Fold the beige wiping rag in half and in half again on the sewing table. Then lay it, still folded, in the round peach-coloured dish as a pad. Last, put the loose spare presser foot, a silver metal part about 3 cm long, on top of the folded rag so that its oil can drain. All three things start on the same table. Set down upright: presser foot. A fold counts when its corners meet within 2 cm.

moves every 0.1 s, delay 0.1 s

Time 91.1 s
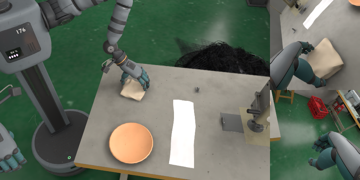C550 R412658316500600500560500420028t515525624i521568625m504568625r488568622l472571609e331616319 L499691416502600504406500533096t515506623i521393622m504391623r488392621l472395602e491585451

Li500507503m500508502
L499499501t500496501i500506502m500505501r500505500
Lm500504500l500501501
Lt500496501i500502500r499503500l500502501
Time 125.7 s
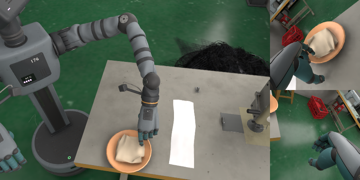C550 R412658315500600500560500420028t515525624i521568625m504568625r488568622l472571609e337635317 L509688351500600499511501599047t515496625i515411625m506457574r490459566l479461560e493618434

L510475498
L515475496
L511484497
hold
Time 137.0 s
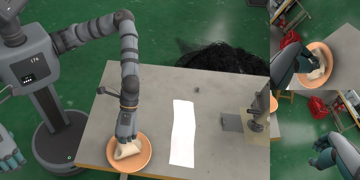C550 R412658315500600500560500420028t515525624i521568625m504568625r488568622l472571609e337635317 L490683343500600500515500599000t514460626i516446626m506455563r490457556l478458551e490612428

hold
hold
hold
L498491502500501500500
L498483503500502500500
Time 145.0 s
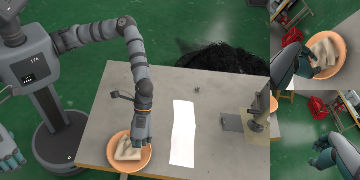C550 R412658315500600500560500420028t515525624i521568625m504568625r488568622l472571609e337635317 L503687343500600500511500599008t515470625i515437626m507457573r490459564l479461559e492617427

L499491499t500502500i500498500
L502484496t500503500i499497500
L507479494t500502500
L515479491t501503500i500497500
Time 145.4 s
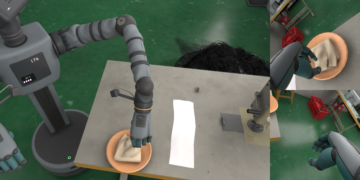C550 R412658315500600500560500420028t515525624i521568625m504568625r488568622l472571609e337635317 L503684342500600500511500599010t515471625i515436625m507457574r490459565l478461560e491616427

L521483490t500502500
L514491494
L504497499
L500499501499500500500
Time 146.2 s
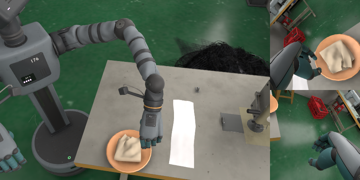C550 R412658316500600500560500420028t515525624i521568625m504568625r488568622l472571609e337635317 L510677338500600499511501599014t515474625i515433625m507457574r490459566l478461560e491617422

L519484529500485500500
L522488531500484500500
L524491531500483500500
L525493531501483500500e498496520
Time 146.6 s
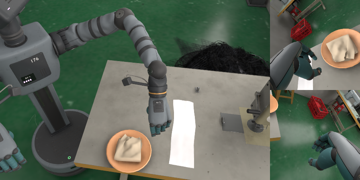C550 R412658316500600500560500420028t515525624i521568625m504568625r488568622l472571609e337635317 L519671349500600499489501599014t515474625i515433625m507457574r490459566l478461560e490611433

L525494531501483500500
L526496531500483500500
L526497530500483500500
L525498530501483500500e495493508
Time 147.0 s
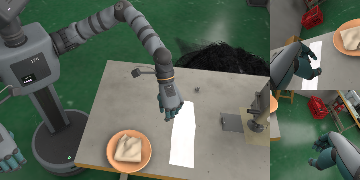C550 R412658316500600500560500420028t515525624i521568625m504568625r488568622l472571609e337635317 L530669363500600499464501593014t515474625i515433625m507457574r490459566l478461560e489609442

L525498530501483499500e493487502
L526498530500483499500e492484497
L526499530500483500500e492486493
L527500530500483500500e494490490
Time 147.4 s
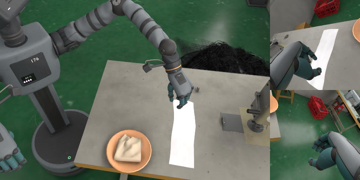C550 R412658316500600500560500420028t515525624i521568625m504568625r488568622l472571609e337635317 L542668376500600499441501580014t515474625i515433625m507457574r490459566l478461560e486604445

L527501530501483499500e496494489
L526501530501483499500e498496488
L526503530500483500500e501500487
L526504529500483500500e503503485
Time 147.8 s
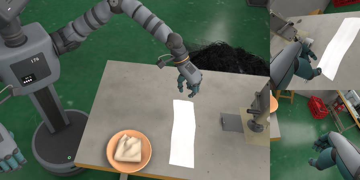C550 R412658316500600500560500420028t515525624i521568625m504568625r488568622l472571609e337635317 L555669390500600499422500562014t515474625i515433625m507457574r490459566l478461560e484601442

L526506529501483499500e505506484
L525507529501483499500e506509482
L523509527500483500500e507513479
L521510523500483500500e508516477
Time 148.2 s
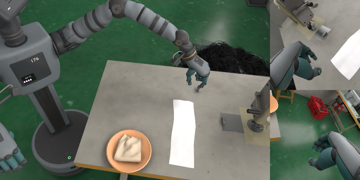C550 R412658316500600500560500420028t515525624i521568625m504568625r488568622l472571609e337635317 L567672403500600500408500539014t515474625i515433625m507457574r490459566l478461560e486603436

L515511517500484500500e505515474
L508511510500487500500e503513475
L503506504500493499500e501508485
hold
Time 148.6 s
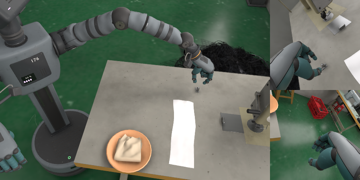C550 R412658316500600500560500420028t515525624i521568625m504568625r488568622l472571609e337635317 L574677410499600499401499517014t515474625i515433625m507457574r490459566l478461560e488609426

hold
hold
hold
hold
L498504500496498500500
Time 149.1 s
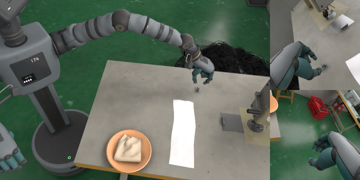C550 R412658316500600500560500420028t515525624i521568625m504568625r488568622l472571609e337635317 L575677411500600499401500515014t515474625i515433625m507457574r490459566l478461560e488609425

L499510501493496501500
L500512502491496501500
L500512502491497501500
L499513501
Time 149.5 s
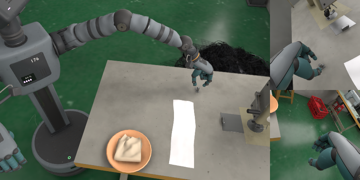C550 R412658316500600500560500420028t515525624i521568625m504568625r488568622l472571609e337635317 L575682410499599488401500510014t515474625i515433625m507457574r490459566l478461560e489611428

L498515501
L498512500
L498508500
hold
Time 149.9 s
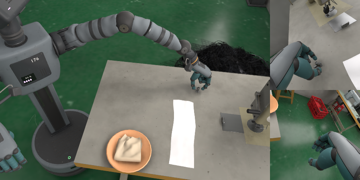C550 R412658316500600500560500420028t515525624i521568625m504568625r488568622l472571609e337635317 L575688410499599486400500510014t515474625i515433625m507457574r490459566l478461560e491614429

L499500501
hold
L498499500
L498499500
Lt500496500i499502500
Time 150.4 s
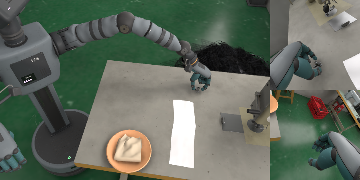C550 R412658316500600500560500420028t515525624i521568625m504568625r488568622l472571609e337635317 L575688410499599486400500510014t515474625i515433625m507457574r490459566l478461560e491615430

Lt500494500i500504500
Lt500494500i500505500
Lt500495500i500505500
Lt500495500i500505500
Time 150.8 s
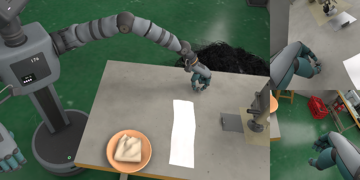C550 R412658316500600500560500420028t515525624i521568625m504568625r488568622l472571609e337635317 L575688410499599486400500510006t515468625i515437625m507457574r490459566l478461560e491615430

Lt500495500i501505500
Lt500495500i501505500
Lt500498499i500503499
Lt501494498i501506498m500500498r500500498l501500498
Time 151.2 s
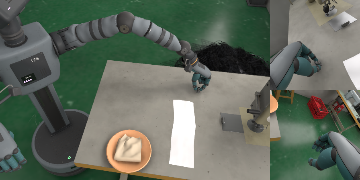C550 R412658316500600500560500420028t515525624i521568625m504568625r488568622l472571609e337635317 L575688411499599486400500510001t515465625i516440626m507457574r490459566l478461560e491615430

Lm500500497r500500497
Lt501492498i501507498l501500497
Lm500500497r500500497
Lm500500497r500500497l500500497
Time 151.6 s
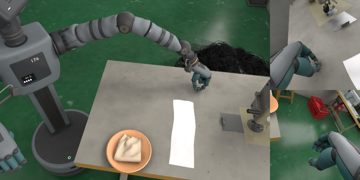C550 R412658316500600500560500420028t515525624i521568625m504568625r488568622l472571609e337635317 L575688410499599486400500510001t515465625i516441626m507457572r490459563l479461557e491615430

Lm500500497
hold
Lm500500497r500499498l500499499
hold
hold
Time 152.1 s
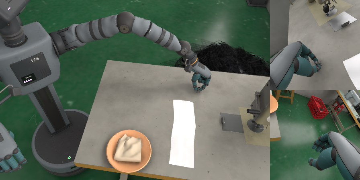C550 R412658316500600500560500420028t515525624i521568625m504568625r488568622l472571609e337635317 L575688410499599486400500510001t515465625i516441626m507456568r490459559l479460554e491615430

L498498500
hold
hold
hold
L498495500
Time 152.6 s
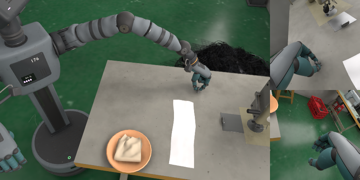C550 R412658316500600500560500420028t515525624i521568625m504568625r488568622l472571609e337635317 L575688410499599486400500510001t515465625i516441626m507456567r490459559l478460554e491614429

L497491500
L492485495500505500500
L486481489500512500500
L478481481500515500500
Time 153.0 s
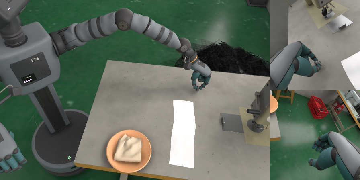C550 R412658316500600500560500420028t515525624i521568625m504568625r488568622l472571609e337635317 L573684409498599486401500515001t515464625i516441626m507456567r490459559l478460554e490612430

L471483474500516500500
L467485470500517500500
L466488470500517500500
L466491470500518500500
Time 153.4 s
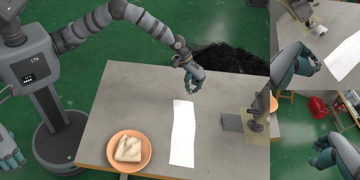C550 R412658316500600500560500420028t515525624i521568625m504568625r488568622l472571609e337635317 L561677397495599487408500539001t515464625i516441626m507456567r490459559l478460554e485602433

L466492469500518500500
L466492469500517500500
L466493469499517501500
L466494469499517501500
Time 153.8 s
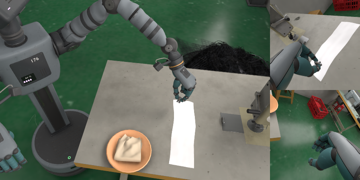C550 R412658316500600500560500420028t515525624i521568625m504568625r488568622l472571609e337635317 L546674383492599489422500562001t515464625i516441626m507456567r490459559l478460554e481597434

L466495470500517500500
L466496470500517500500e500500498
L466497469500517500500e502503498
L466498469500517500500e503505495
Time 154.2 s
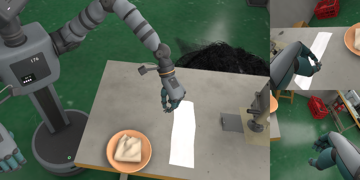C550 R412658315500600500560500420028t515525624i521568625m504568625r488568622l472571609e337635317 L531672369489599492441500581001t515464625i516441626m507456567r490459559l478460554e479595433

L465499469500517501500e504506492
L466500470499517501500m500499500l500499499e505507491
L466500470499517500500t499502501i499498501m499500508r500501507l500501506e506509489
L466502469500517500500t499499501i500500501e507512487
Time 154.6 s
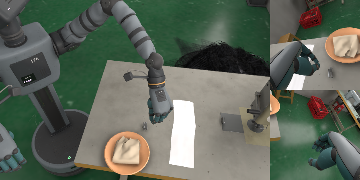C550 R412658315500600500560500420028t515525624i521568625m504568625r488568622l472571609e337635317 L516672355487599495464500593000t516459623i517446624m507456567r490459559l478459554e480596431

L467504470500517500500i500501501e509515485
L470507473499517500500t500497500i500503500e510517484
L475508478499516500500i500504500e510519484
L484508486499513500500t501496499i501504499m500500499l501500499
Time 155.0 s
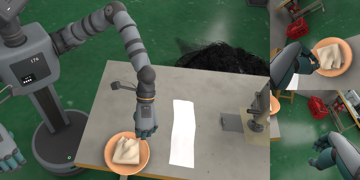C550 R412658315500600500560500420028t515525624i521568625m504568625r488568622l472571609e337635317 L502674342487599499490500599000t515459624i516446626m506457574r490460566l478461560e483602425

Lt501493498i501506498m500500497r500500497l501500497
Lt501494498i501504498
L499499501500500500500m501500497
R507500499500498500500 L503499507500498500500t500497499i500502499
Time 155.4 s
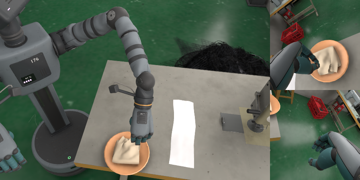C550 R412658316500600500560500420028t515525624i521568625m504568625r488568622l472571609e337635317 L500676340487599499498500600000t515458624i517447625m506457572r490460563l479461557e485606422

R518501496500494500500 L509499517500494500500t500506500i499495500m500500501r500500501l500500501
R529503493499492499500 L514498525500491500500t500514500i499488500m500500503r500500502l500500502
R538504491499492499500 L515497527500491500500t500515500i499487500m500500504
R542504490499492499500 L514498527500491500500m500500502r500500502l500500502
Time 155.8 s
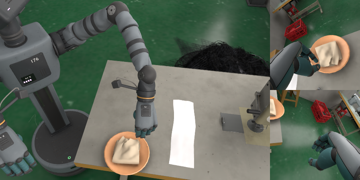C550 R422659313501600500567499426028t515525624i521568625m504568625r488568622l472571609e343635316 L504675348487599498489500599002t515466624i516440625m506457573r490460564l479461558e485604427

R543505490499492499500 L514499526500491500500l500500501
R543506491499492499500 L514501526500491500500t500502500
R543507491499492499500 L514503526500491500500
R542508491499492498500 L511505521501491501500
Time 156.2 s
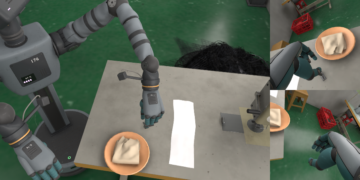C550 R442661308501600499576499435028t515525624i521568625m504568625r488568622l472571609e358636314 L511676359487599496475501597014t515473624i515433625m506457574r490460566l479461560e484601437

R542509492500492498500 L506507513501491501500
R541511492499492499500 L502505506500494500500
R541512493499492499500 L500502502
R541515495499492498500
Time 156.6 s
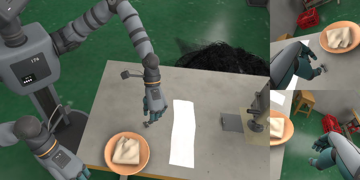C550 R461666305501600499583498445028t515525624i521568625m504568625r488568622l472571609e373638317 L514678364487599494464500593014t515474624i515433625m506457574r490460566l479461560e483600440

R540518497499492498500
R536522499499492498500
R533527502499492498500
R526529505499492498500
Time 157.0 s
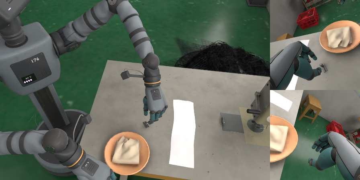C550 R478675304503600499590497456028t515525624i521568625m504568625r488568622l472571609e388640323 L514678364487599495465500593014t515474624i515433625m506457574r490460566l479461560e483600440

R517528508499492499500
R508523508499492499500
R503516507499492498500
R501509508500495498500
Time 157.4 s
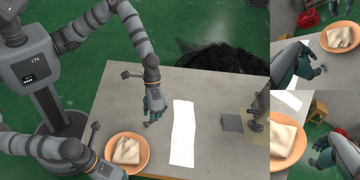C550 R485686307504600498594496467028t515525624i521568625m504568625r488568622l472571609e395645327 L514678364487599495465500594014t515474624i515433625m506457574r490460566l479461560e483600440

R501503510500498499500
R501501511
R501500511
R501499510
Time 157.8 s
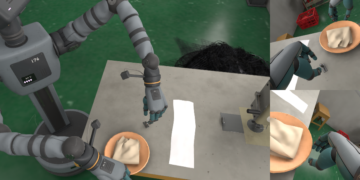C550 R487688311505600498595494470028t515525624i521568625m504568625r488568622l472571609e394648327 L514678364487599495465500594014t515474624i515433625m506457574r490460566l479461560e483600440

R502499511
R502499511
R502499511
R501499511
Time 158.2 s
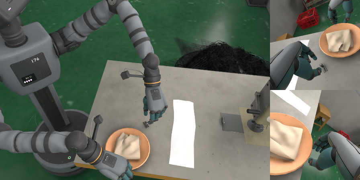C550 R488688315505600498595494470028t515525624i521568625m504568625r488568622l472571609e395648328 L514678364487599495465500594014t515474624i515433625m506457574r490460566l479461560e483600440

R501499509
R499499502
R496498495
R494491488
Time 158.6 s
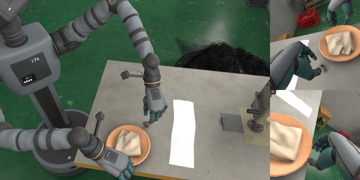C550 R489688317505600498595494471028t515525624i521568625m504568625r488568622l472571609e396647329 L514678364487599495465500594014t515474624i515433625m506457574r490460566l479461560e483600440

R493481482
R493482485
R496491494
hold
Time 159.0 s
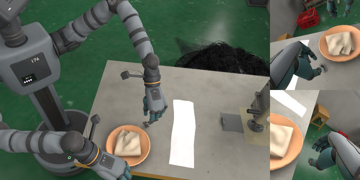C550 R487682311505600498595494470028t515525624i521568625m504568625r488568622l472571609e395644327 L514678364487599495465500594014t515474624i515433625m506457574r490460566l479461560e483600440

hold
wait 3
R497499501
hold
hold
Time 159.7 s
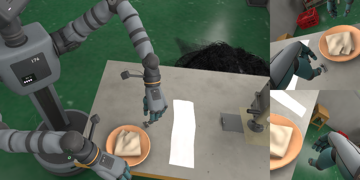C550 R487682311505600498595494470028t515525624i521568625m504568625r488568622l472571609e395644327 L514678364487599495465500594014t515474624i515433625m506457574r490460566l479461560e483600440

hold
R483492498500503501500 L498501501501498499500
R468484495501506501500 L498503500501497498500
R462480493501507501500 L497503499500497498500
R461481495501507501500 L497504500501497498500
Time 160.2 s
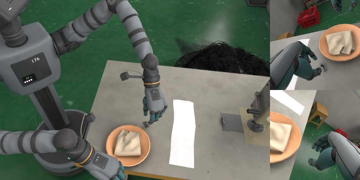C550 R480678310504600498594495466028t515525624i521568625m504568625r488568622l472571609e389643323 L514679364488599495462500593014t515474624i515433625m506457574r490460566l479461560e482599439

R461482497500506501500e471497488 L498505500501496498500e499499494
R461482497501506501500 L498504499500496498500e499499492
R460483498501507502500 L498504499500497499500
R459483499501507502500 L498505500501497499500
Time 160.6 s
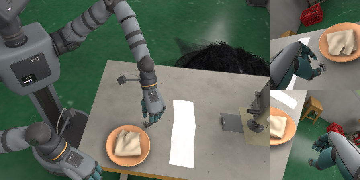C550 R463671308503600498590496457028t515525624i521568625m504568625r488568622l472571609e375641317 L514681363491599495457500590014t515474624i515433625m506457574r490460566l479461560e481598437

R460484501501507501500 L498510500501498499500
R460485502501507501500 L498513500
R460486503501507502500 L499512500
R463488504501506502500 L499508501
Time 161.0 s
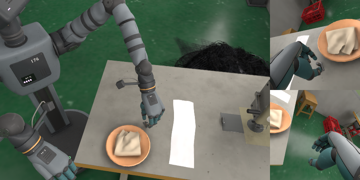C550 R446664308502600499585498447028t515525624i521568625m504568625r488568622l472571609e361638314 L513685363492600496455500589014t515474624i515433625m506457574r490460566l479461560e481598434

R477492503 L499504501
hold
hold
hold
